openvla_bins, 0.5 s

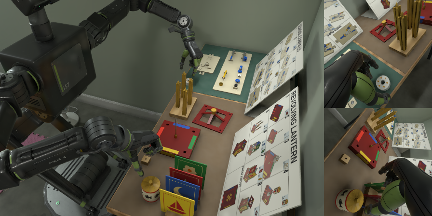R -37 155 784, 35 81 48, 49 -59 64, 56, tips 15 -1 124, 15 95 126, 6 44 74, -10 40 66, -21 39 60. L 123 -181 1259, -22 85 48, -65 -50 58, 43, tips 15 -7 125, 15 -86 126, 6 -43 74, -10 -40 66, -22 -39 59. Base. Camera 1540, -2 -76 -65

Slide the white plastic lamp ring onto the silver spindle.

124 153 119 116 121 99 171 128 125 128 128 131 128 128 128 128 128 128 128 128 128 128 136 143 137 123 132 136 104 128 126 128 128 130 128 128 128 129 128 128 128 128 128 128 128 128 128
